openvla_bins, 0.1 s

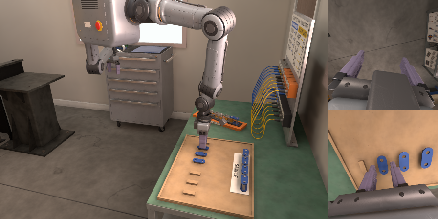R 186 160 1229, 3 91 41, -30 40 -87, 36. L -383 -290 1969, 2 91 41, 73 26 -63, 94. Base. Camera 1539, -2 -91 -41

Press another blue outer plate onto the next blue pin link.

128 131 130 128 128 128 99 128 128 128 128 128 128 255 128 128 128
